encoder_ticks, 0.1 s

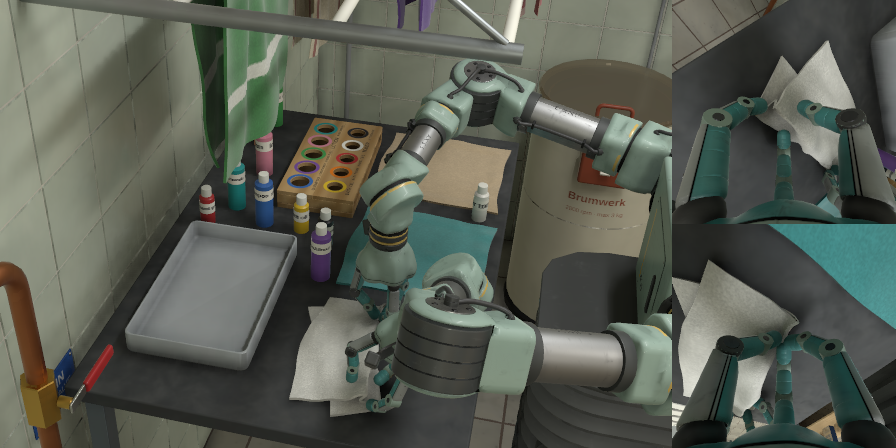R joints 100 18 -104 98 -110 93 49, 487 -47 22, 0 -1 -100, -100 1 0, 1, tips 0 -11 144, 5 6 143, -5 3 142. L joints 110 30 -119 131 -143 83 83, 474 124 29, 47 0 -88, 88 -1 47, 41, tips 0 26 147, 26 -15 148, -26 -15 148. Torso joints 173. Base. Camera 314 1123 1027, 18 -80 -57, -97 -23 3
3191,2257,859,3157,799,3110,2611,1,0,-11,144,5,6,143,-5,3,142,3302,2390,689,3537,425,2995,2997,41,0,26,147,26,-15,148,-26,-15,148,173,0,0,2048

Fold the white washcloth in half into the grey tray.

3190,2257,859,3157,799,3110,2611,23,0,12,128,-20,-12,119,20,-11,120,3317,2399,716,3500,548,2975,2921,50,0,28,147,29,-18,147,-29,-18,147,173,0,0,2048
